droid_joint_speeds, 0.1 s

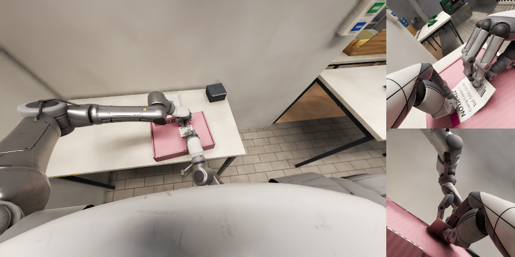R joints -21 6 -34 100 -128 -26 124, 453 -23 104, 83 9 -54, 54 6 84, 0, tips 18 45 133, 25 56 135, 7 57 135, -11 54 130. L joints 59 40 -86 108 61 -37 2, 527 -12 91, 0 -1 -100, -12 99 -1, 0, tips 18 -47 133, 20 -56 136, 5 -51 133, -11 -56 131. Torso joints 840. Base. Camera 120 -8 723, 51 -7 -86, -13 -99 0

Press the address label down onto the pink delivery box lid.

[0.00, 0.00, 0.00, 0.00, 0.00, 0.00, 0.00, 1.00, 0.005, -0.020, 0.010, 0.000, 0.000, 0.000, 0.000, 0.000, 0.000, 0.000, 0.000, 0.000, 0.00, 0.00, 0.00, 0.00, 0.00, 0.00, 0.00, 1.00, 0.000, 0.000, 0.000, 0.000, 0.000, 0.000, 0.000, 0.000, 0.000, 0.000, 0.000, 0.000, 0.000, 0.000, 0.000, 0.00]
